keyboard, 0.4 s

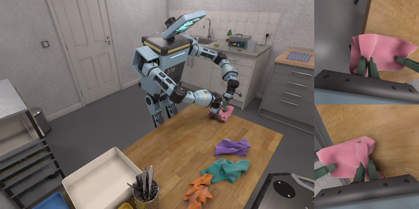R 456 855 1138, 26 93 27, -65 37 -66, 12. L 558 852 1248, -27 93 -27, -65 -38 -66, 9. Base. Camera 1651, -2 54 84, 100 4 0

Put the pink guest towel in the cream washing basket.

R> f20 w2 x6 L> d3 f20 w2 x4
